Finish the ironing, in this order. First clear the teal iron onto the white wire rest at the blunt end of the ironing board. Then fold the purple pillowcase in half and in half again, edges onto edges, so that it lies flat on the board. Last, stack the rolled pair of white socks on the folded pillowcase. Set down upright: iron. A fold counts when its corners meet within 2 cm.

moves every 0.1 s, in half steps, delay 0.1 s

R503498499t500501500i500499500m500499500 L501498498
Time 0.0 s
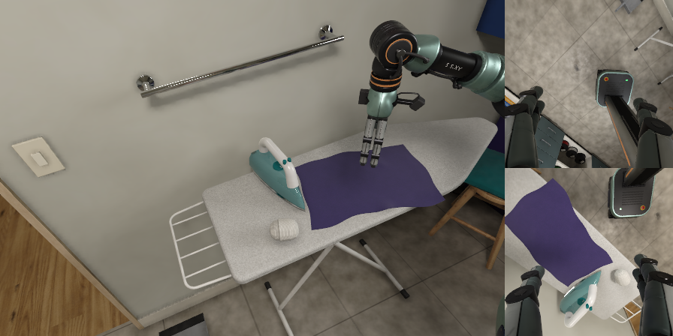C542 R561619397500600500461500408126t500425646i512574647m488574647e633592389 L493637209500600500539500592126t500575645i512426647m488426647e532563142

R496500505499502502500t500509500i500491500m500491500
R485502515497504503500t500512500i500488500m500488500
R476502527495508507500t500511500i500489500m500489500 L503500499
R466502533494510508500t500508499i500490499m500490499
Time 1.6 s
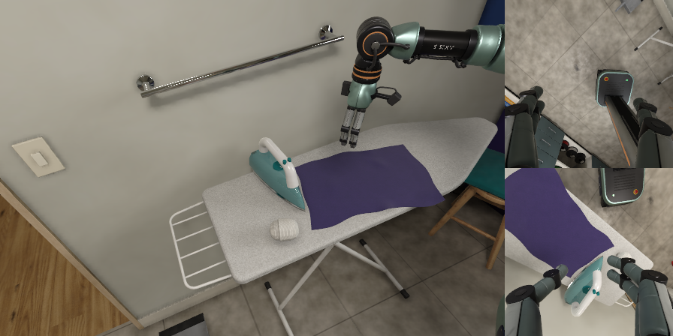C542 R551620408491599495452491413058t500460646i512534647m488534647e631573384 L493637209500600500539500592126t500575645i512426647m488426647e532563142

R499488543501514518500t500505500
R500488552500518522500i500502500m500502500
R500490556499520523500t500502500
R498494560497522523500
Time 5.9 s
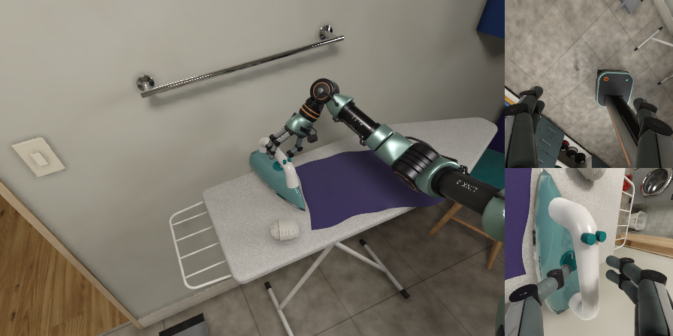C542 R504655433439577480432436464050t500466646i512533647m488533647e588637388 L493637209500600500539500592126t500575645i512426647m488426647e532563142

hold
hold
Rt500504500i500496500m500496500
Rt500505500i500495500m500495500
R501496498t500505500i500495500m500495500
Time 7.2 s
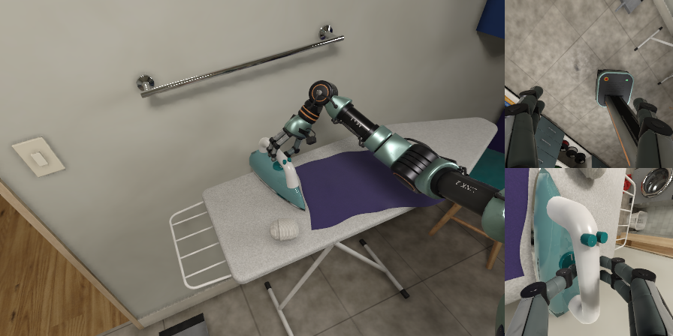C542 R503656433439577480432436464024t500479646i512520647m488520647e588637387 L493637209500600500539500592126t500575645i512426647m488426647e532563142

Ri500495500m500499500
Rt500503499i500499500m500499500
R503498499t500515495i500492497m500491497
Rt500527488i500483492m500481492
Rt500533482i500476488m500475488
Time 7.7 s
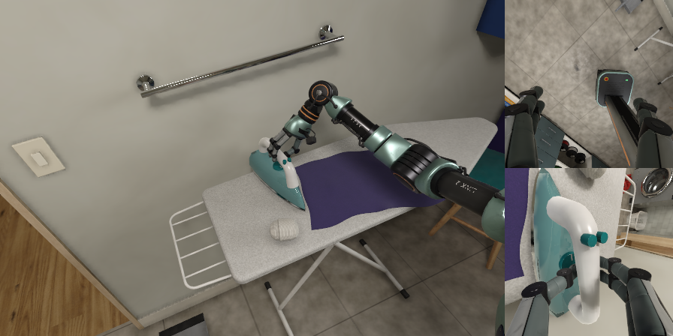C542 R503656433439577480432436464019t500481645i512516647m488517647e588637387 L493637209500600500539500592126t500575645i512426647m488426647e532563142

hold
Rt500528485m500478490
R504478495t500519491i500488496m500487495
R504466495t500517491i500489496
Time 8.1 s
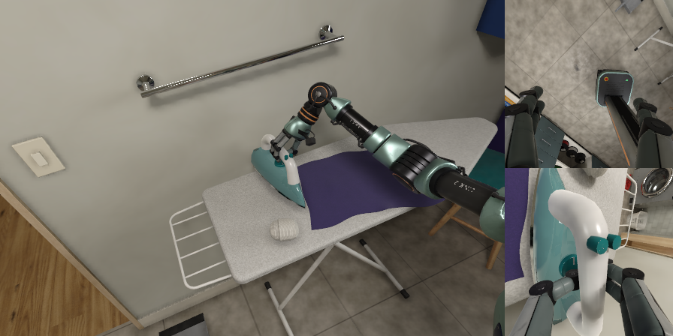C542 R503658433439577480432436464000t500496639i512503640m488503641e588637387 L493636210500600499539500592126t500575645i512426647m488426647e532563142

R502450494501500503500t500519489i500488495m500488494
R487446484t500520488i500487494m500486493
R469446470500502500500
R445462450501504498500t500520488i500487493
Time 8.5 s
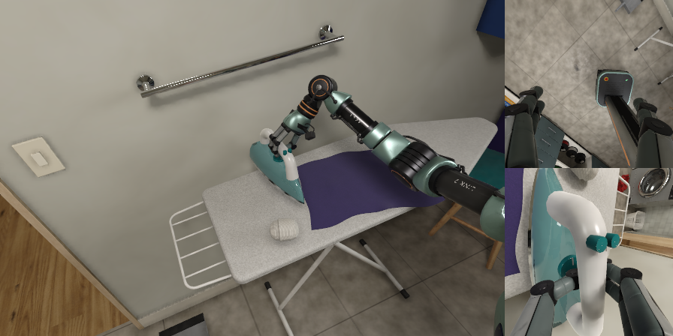C542 R501650431438576480432436464000t500495640i512502642m488502642e587635388 L493636210500600499539500592126t500575645i512426647m488426647e532563142

R429480437501506498500t500521488i500487493
R419494431500506500500
R417494430502506501500t500521487i500486493m500487493
R421494431502506501500t500522487m500486493
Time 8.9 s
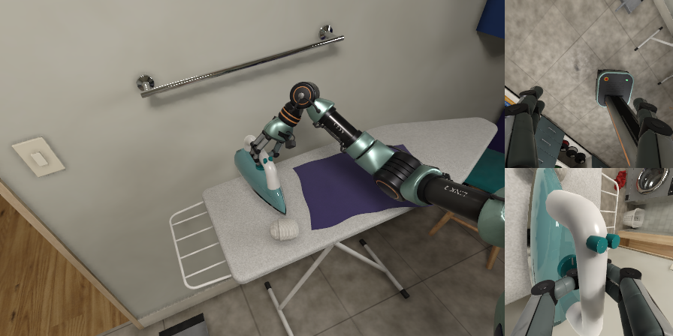C542 R485648420438576482431436467000t500496641i512502642m488502642e577638383 L493637210500600499539500592126t500575645i512426647m488426647e532563142

R422494432502506501500
R421494431500506500500
R418494432500506500500i500485492m500485492
R418494432502506501500t500522486
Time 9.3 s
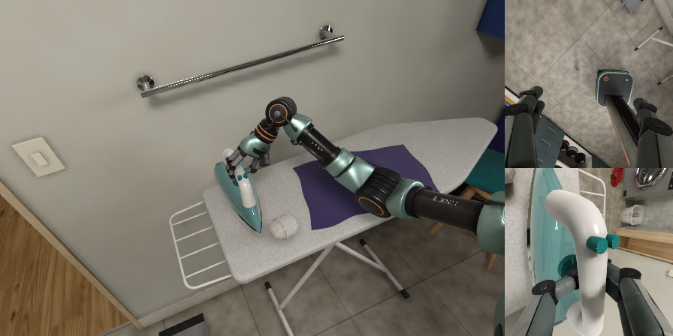C542 R468649406437576485430436470000t500496641i512502642m488502643e563642374 L493636210500600499539500592126t500575645i512426647m488426647e532563142

R421494431502506501500
R422492432502506501500
R422492432500506500500
R423492435500506500500
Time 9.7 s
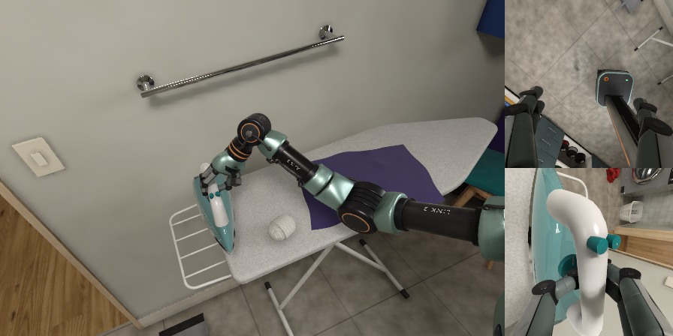C542 R450650392436576488428436473000t500496641i512501642m488502643e550641363 L493637210500600500539500592126t500575645i512426647m488426647e532563142

R426494438502506501500
R443506450502506501500
R463518465
R486524483
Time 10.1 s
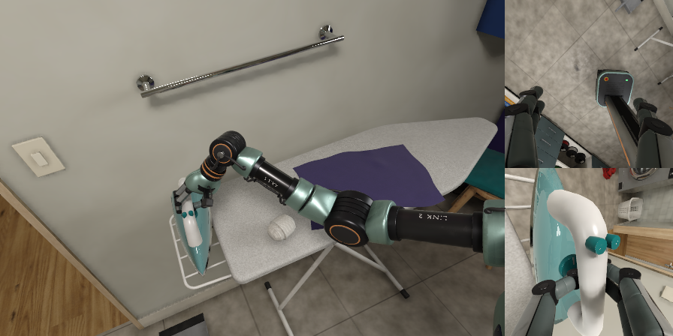C542 R435653381436576490427436476000t500496641i512501642m488502643e540636353 L492637209500600500539500592126t500575645i512426647m488426647e532563142

R500524496
R506512501
R507498499
hold
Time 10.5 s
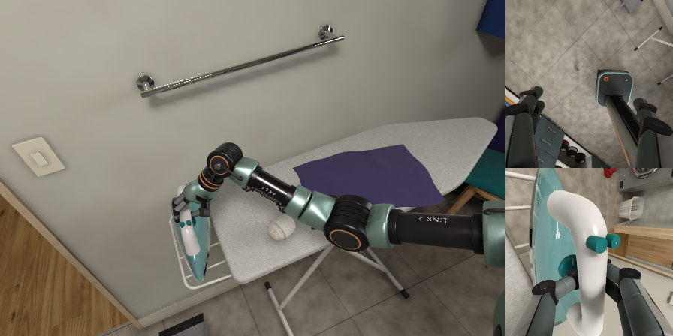C542 R433659380436576490427436476000t500496641i512501642m488502643e539638351 L493637210500600500539500592126t500575645i512426647m488426647e532564142

hold
R507490499
hold
R508488501
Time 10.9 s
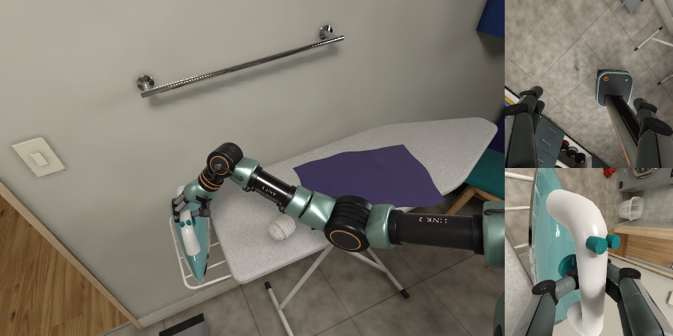C542 R434659380436576490427436476000t500496641i512501642m488502643e540638351 L493637210500600500539500592126t500575645i512426647m488426647e532564142

hold
R509488499501500498500
hold
hold
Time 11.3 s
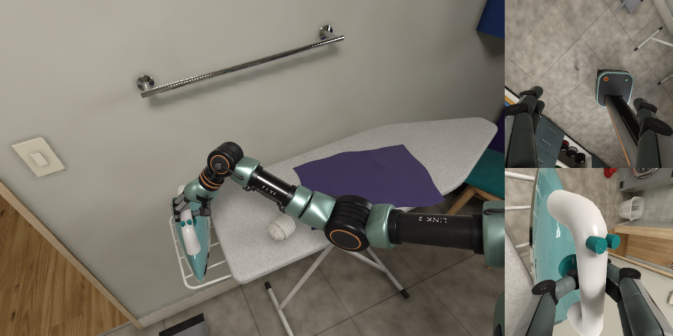C542 R434658380436577490427436475000t500496641i512501642m488502643e540638351 L492637210500600500539500592126t500575645i512426647m488426647e532564142

hold
R503490499500498500500
R501492498500492500500
R501492498500488500500
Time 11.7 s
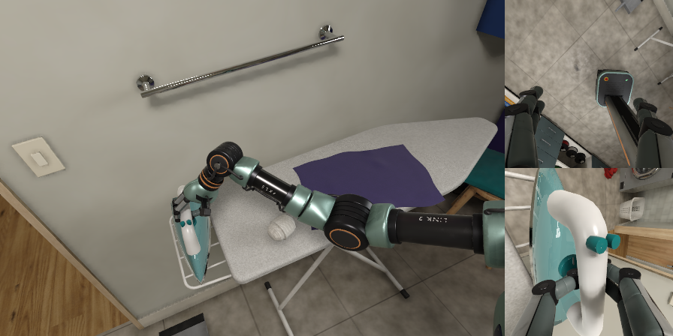C542 R434659380437577490427436475000t500496641i512501642m488502643e539637351 L493637210500600500539500592126t500575645i512426647m488426647e532564142

R501494498500486500500
R503496497500488500500
R505498498
R507500499
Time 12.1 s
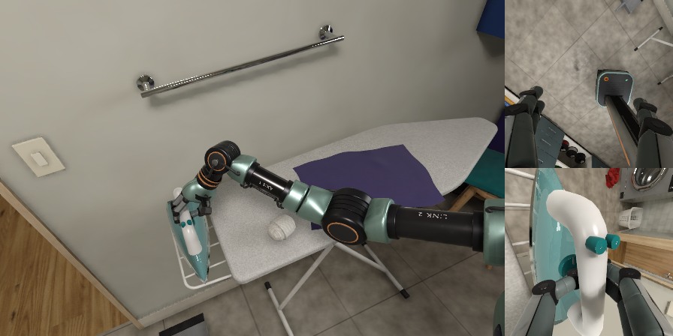C542 R433660379438576484430436469000t500496641i512501642m488502643e538633352 L492637210500600500539500592126t500575645i512426647m488426647e532564142

R507500499
R507502499t500523485
R505502498
R505502498
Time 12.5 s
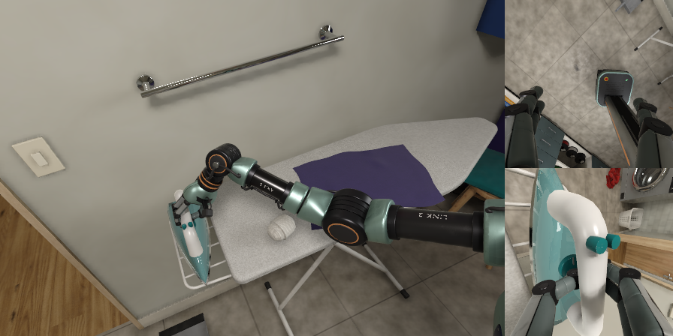C542 R433662379438576484430436469000t500496641i512501642m488502643e539634352 L493637210500600500539500592126t500575645i512426647m488426647e532564142

R505500498
R507502499
R507500499m500486493
R506500501
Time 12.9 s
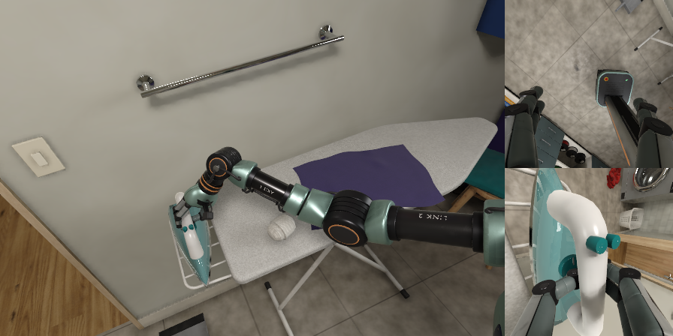C542 R433665379438576484430436469000t500496641i512501642m488502643e539635352 L492637210500600500539500592126t500575645i512426647m488426647e532564142

R506504501
R506506501i500484492m500485492
R507508499
R506490501t500521486i500483491m500484492
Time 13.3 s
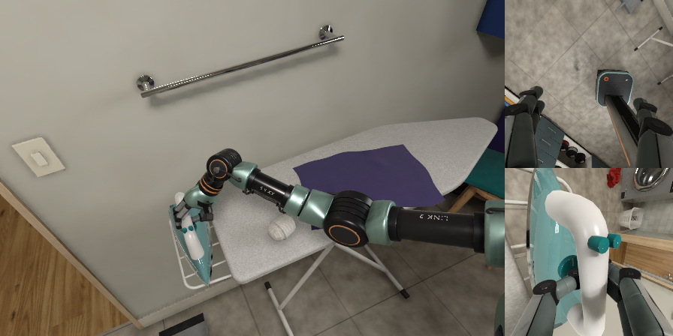C542 R432665379437576484430436468000t500497641i512502643m488502643e539635352 L493637209500600500539500592126t500575645i512426647m488426647e532563142

hold
R506490501t500521486
hold
hold
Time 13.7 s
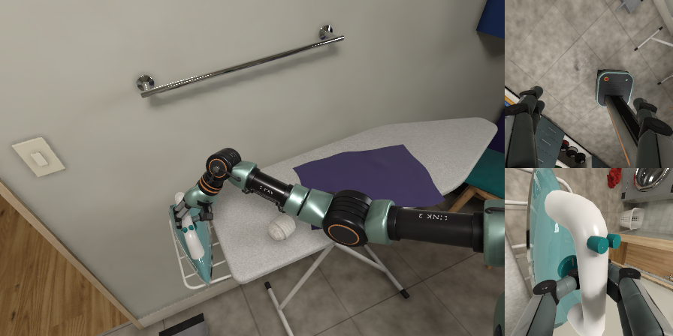C542 R433665379438577484430436469000t500497641i512502643m488502643e539635352 L492637210500600500539500592126t500575645i512426647m488426647e532563142

hold
R504494500t500514492i500490495m500490495
R507492499t500502499i500498499m500498499
R509490499t500499500i500501500m500501500
R511488500t500498500i500502500m500502500
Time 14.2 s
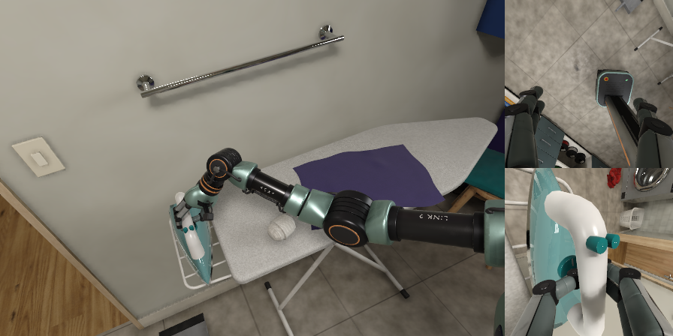C542 R433665379438576484430436468000t500495642i512502643m488503644e539635352 L493637209500600500539500592126t500575645i512426647m488426647e532564142

R511486500t500498499i500503500m500503500
R513486501t500495500i500508501m500508501
R514486502t500483501i500521502m500520501
R514488502t500477501i500526501m500526501
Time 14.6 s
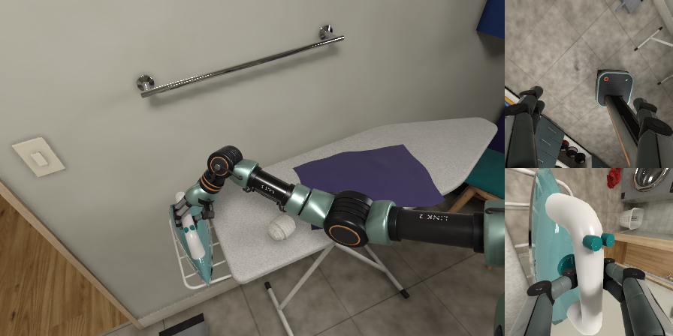C542 R434664379438576484430436469001t500489643i512507644m488507644e539636352 L493637209500600500539500592126t500575645i512426647m488426647e532564142

R514488504t500477501i500524500m500524500
R513492501500500500500t500491501i500510501m500510501
R510492502t500501501i500500501m500499501
R513488501t500505501i500495501
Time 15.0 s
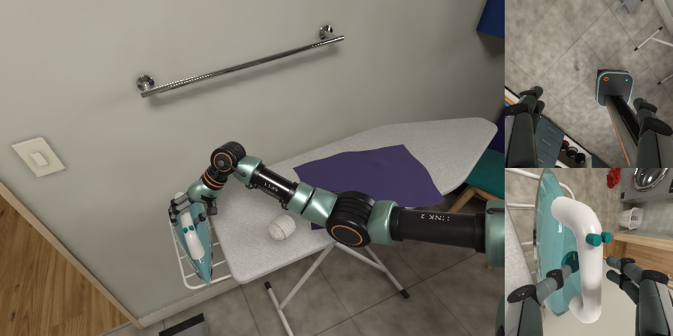C542 R436661380437576484430436468050t500466645i512533646m488533646e540637353 L493637209500600500539500592126t500575645i512426647m488426647e532563142

R518478503
R524470504m500498500
R532460507
R535456509
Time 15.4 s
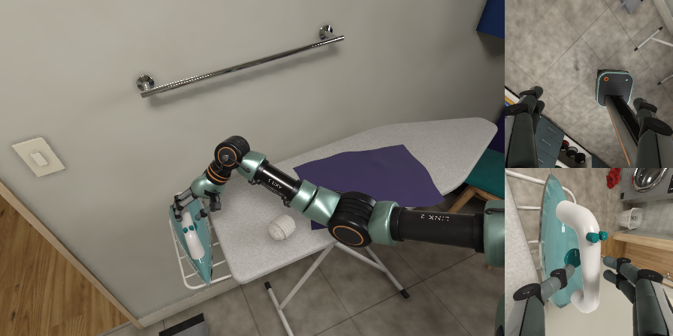C542 R439656381437576484430436468041t500471646i512528646m488529647e542638354 L493637209500600500539500592126t500575645i512426647m488426647e532563142

R534458508
R528464505
R516478503
hold
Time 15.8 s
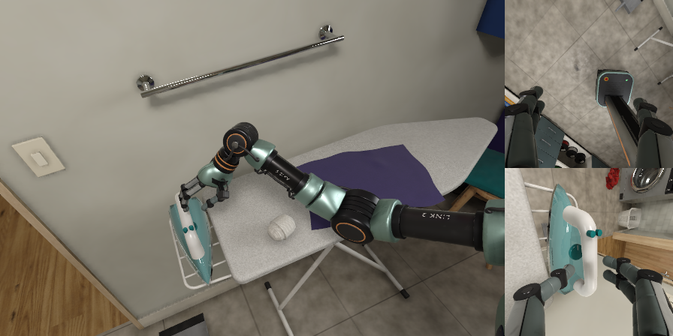C542 R445649382437576484430436468040t500471646i512528646m488528647e544640357 L493637209500600500539500592126t500575645i512426647m488426647e532563142

hold
R502498501
hold
hold
R502498501
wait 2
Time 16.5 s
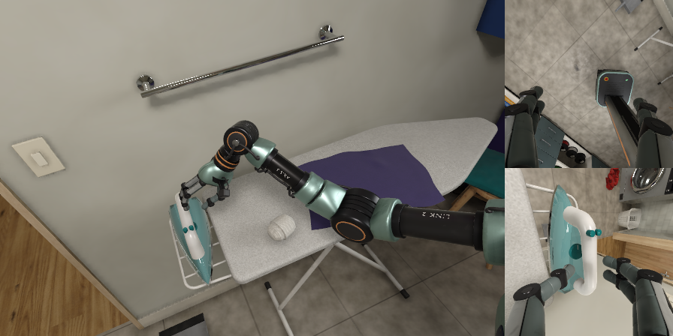C542 R445648383437576484430436468040t500471646i512528646m488528647e544639357 L493637209500600500539500592126t500575645i512426647m488426647e532563142

hold
R502496501 L503496499
R502490501e498488499 L503490499e499488502
R503480499e498478499 L503480499e497480501
R503470499e498470499 L503470499e497470501
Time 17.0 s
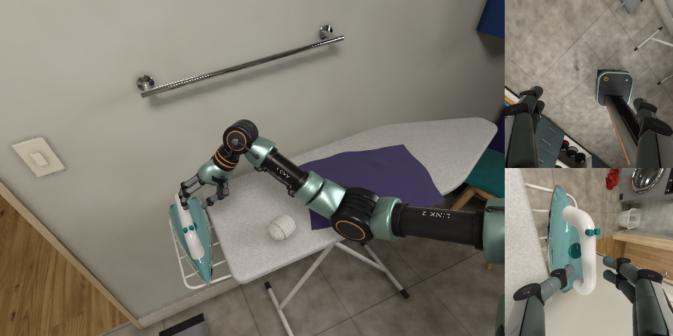C542 R445648383437576484430436468040t500471646i512528646m488528647e544638357 L493636209500600500539500592126t500575645i512426647m488426647e533563142

R503464499e498462499 L504464500e498460504
R503454499e497454501 L503454499e502450505
R503444499e497448501 L503446499e508440508
R503444499e497448501 L503444499e508440508
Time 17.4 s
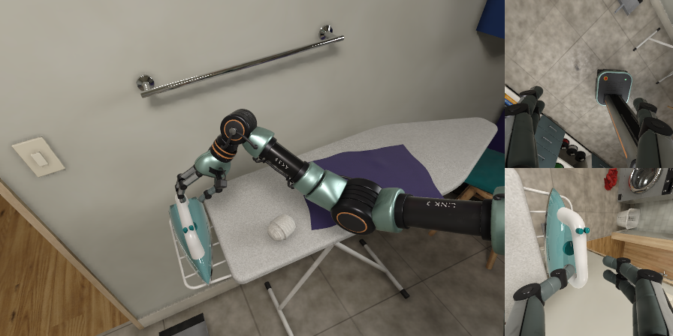C542 R445639383437576484430436468040t500471646i512528646m488528647e544631357 L493627209500600500539500592126t500575645i512426647m488426647e533555142

R504448502e497450501 L503448499e504444506
R504452502e499452502 L503452499e500450504
R503456499e500454500 L503456499e498454504
R503454499e498454499 L503454499e498452504
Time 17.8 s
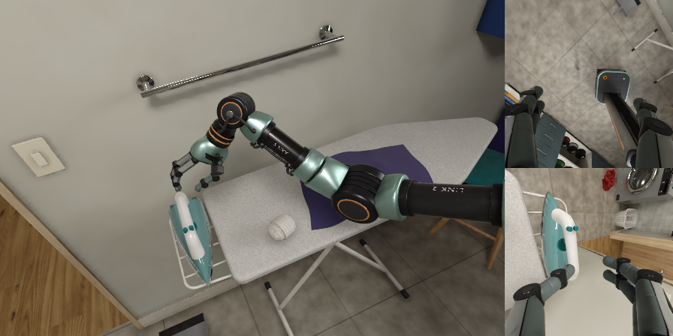C542 R445630383437576484430436468040t500471646i512528646m488528647e544621357 L493618209500600500539500592126t500575645i512426647m488426647e534544143

R503456499e500454500 L503458499e497456501
R504454502e500454500 L504456500e499454502
R502456501e500454500 L504456500e497454501
R503454499e498452499 L503454499e498452504
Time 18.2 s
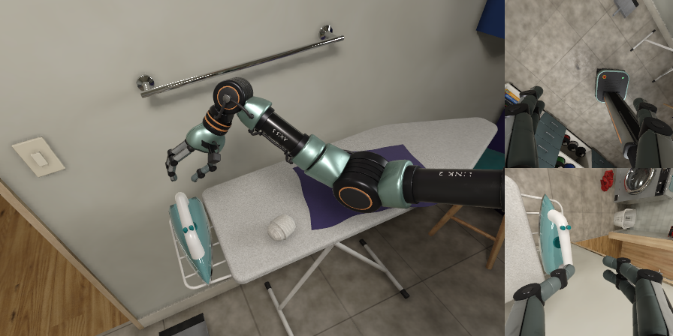C542 R445620383437576484430436468040t500471646i512528646m488528647e544612357 L493608209500600500539500592126t500575645i512426647m488426647e534535143

R503452499e498452499 L503452499e500450504
R503454499e500454500 L503454499e498452504
R504454500e500452500 L503454499e499452502
R504454500e500454500 L505456498e497454501
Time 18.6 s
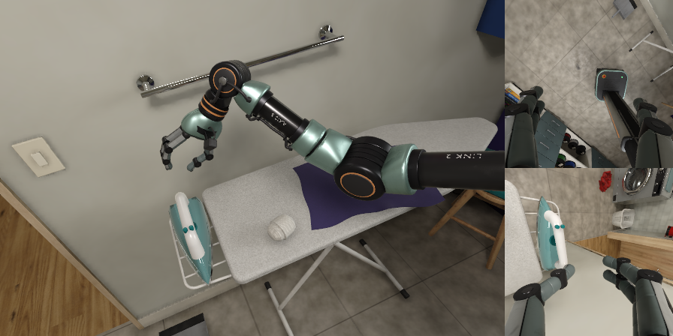C542 R445610383437576484430436468040t500471646i512528646m488528647e544603357 L493598209500600500539500592126t500575645i512426647m488426647e534526143

R502454501e497454501 L503456497e498452504
R502452501e497452501 L503454499e500450504
R503456499e498456499 L503456499e498454504
R504456500e498454499 L504454500e501452503
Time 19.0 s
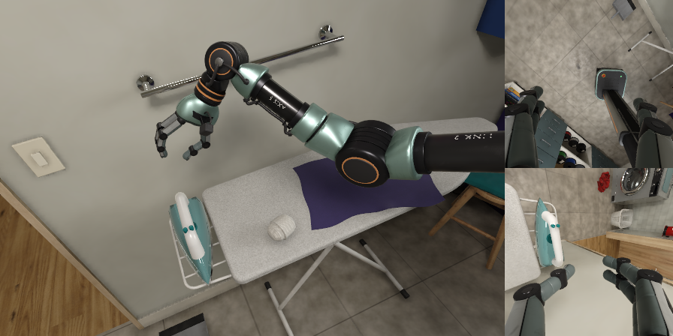C542 R445602383437576484430436468040t500471646i512528646m488528647e544594357 L493590209500600500539500592126t500575645i512426647m488426647e534517143

R504456500e500454500 L504456500e498454504
R504454500e500454500 L503456499e498452504
R503454499e498454499 L503456499e498454504
R502454501e497452501 L503454499e498452504
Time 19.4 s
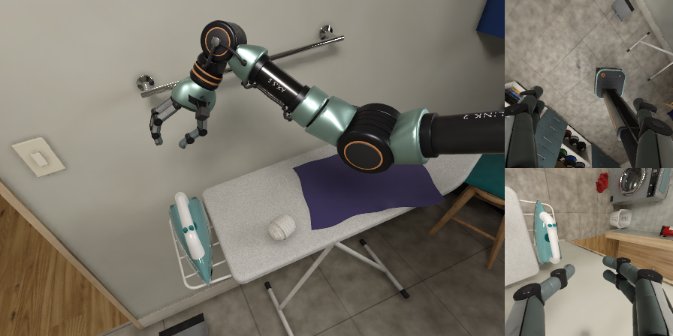C542 R445592383437576484430436468040t500471646i512528646m488528647e544585357 L493580209500600500539500592126t500575645i512426647m488426647e534508143

R502460501e500456500 L503460497e494460499
R504468500e503460499 L503468497e489470495
R504480500e501474498 L504480500e490480498
R503488499 L504490500
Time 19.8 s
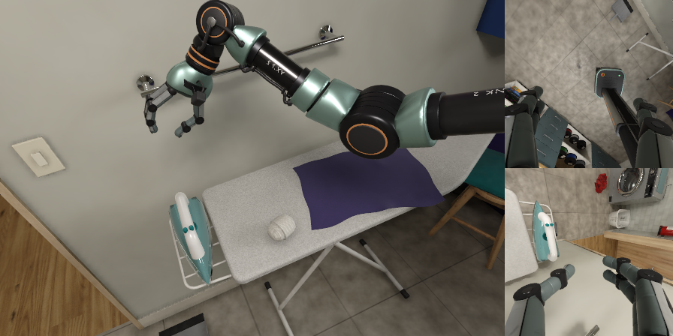C542 R445585383438576484430436468040t500471646i512528646m488528647e544576357 L493573209500600500539500592126t500575645i512426647m488426647e533500142

hold
hold
hold
hold
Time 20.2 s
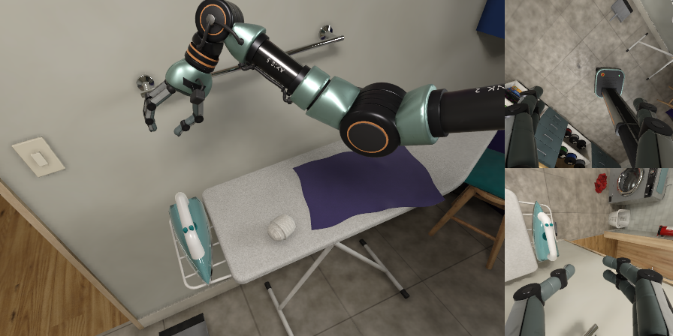C542 R445584383438576484430436468040t500471646i512528646m488528647e544575357 L493572209500600500539500592126t500575645i512426647m488426647e532499142

R508516501499494506500t500498500i500502500m500501500
R515542506499490513500t500490500i500510500m500510500
R526572511498486519500
R536586513499482523500
